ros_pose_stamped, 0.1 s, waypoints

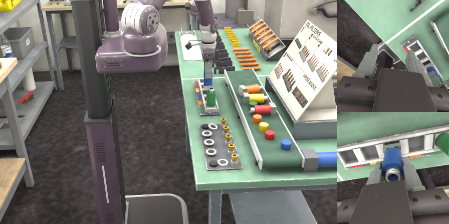R 336 129 982, -1 -1 -100, -1 -100 1, 40. L 322 410 1111, 0 0 -100, 64 -77 0, 56. Base. Camera 118 -1517 1683, 2 88 -47, 100 -4 -4
right_pose: {position: {x: 0.3362, y: 0.1289, z: 0.9822}, orientation: {x: 1.000, y: -0.007, z: -0.003, w: 0.003}}
right_gripper: {position: 0.0397}
left_pose: {position: {x: 0.3224, y: 0.4096, z: 1.1113}, orientation: {x: -0.940, y: -0.341, z: -0.002, w: 0.002}}
left_gripper: {position: 0.0563}
base: {forward: 0.0000, left: 0.0000, turn_left: 0.000}

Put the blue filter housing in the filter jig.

right_pose: {position: {x: 0.3352, y: 0.1298, z: 0.9783}, orientation: {x: 1.000, y: -0.006, z: -0.002, w: 0.006}}
right_gripper: {position: 0.0296}
left_pose: {position: {x: 0.3226, y: 0.4102, z: 1.1109}, orientation: {x: -0.941, y: -0.338, z: -0.005, w: 0.002}}
base: {forward: -0.0001, left: -0.0001, turn_left: 0.000}
